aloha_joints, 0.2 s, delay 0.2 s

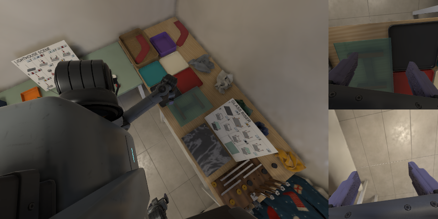R joints 19 55 -107 112 -7 -55 0, 60 -231 152, 0 0 -100, -96 -27 0, 94. L joints -14 -5 24 107 17 -93 -41, 304 396 243, 0 0 -100, 0 100 0, 94. Torso joints 719. Base. Head 74 72. Camera 174 50 1063, 8 30 -95, 96 -27 0
[-0.241, -0.096, 0.417, 1.876, 0.294, -1.619, -0.721, 1.00, 0.324, 0.962, -1.874, 1.961, -0.123, -0.958, 0.001, 1.00, 0.719, 0.000, 0.000, 0.000, 1.299, 1.251]

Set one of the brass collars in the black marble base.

[-0.241, -0.093, 0.414, 1.875, 0.295, -1.619, -0.718, 1.00, 0.324, 0.961, -1.872, 1.961, -0.128, -0.959, 0.005, 1.00, 0.719, 0.016, -0.072, 0.264, 1.299, 1.274]
